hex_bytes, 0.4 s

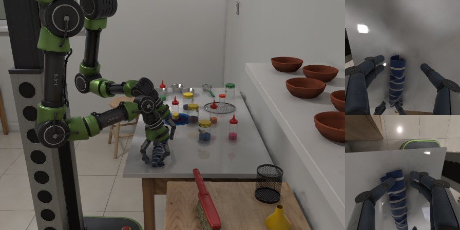R -84 703 1277, -19 98 -1, -98 -19 -1, 31, tips 0 -24 145, 12 23 147, -12 23 147. L -60 685 1457, 0 100 0, 100 0 1, 77, tips 0 48 146, 12 -46 147, -12 -47 147. Base. Camera 728, 0 37 93, 100 1 0

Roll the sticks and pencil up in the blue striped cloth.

800800800800800800C10800800800800800800800800800800800800800800800A728007508028008B58028008B6802800800800
